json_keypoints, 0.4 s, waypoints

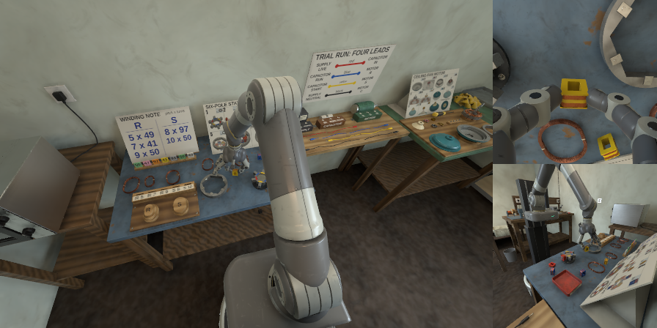R 630 79 87, 1 4 -100, 30 95 4, 23, tips 0 -25 175, 30 104 172, 0 22 177, -30 104 172. Base. Camera 16 141 870, 63 -13 -77, -20 -98 0
{"arm": {"points": [628.4, 74.2, 207.1, 623.2, 57.9, 86.4, 636.3, 99.2, 88.0], "thumb": [0.0, -25.1, 174.9], "index": [30.3, 103.6, 172.3], "middle": [0.0, 21.5, 176.8], "ring": [-30.3, 103.6, 172.4]}, "base": [0.0, 0.0, 0.000]}

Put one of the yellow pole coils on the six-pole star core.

{"arm": {"points": [623.5, 74.2, 209.0, 620.7, 63.8, 88.6, 629.4, 91.9, 89.5], "thumb": [0.0, -2.7, 166.1], "index": [30.3, 94.7, 176.0], "middle": [0.0, -11.6, 161.6], "ring": [-30.3, 94.7, 176.0]}}
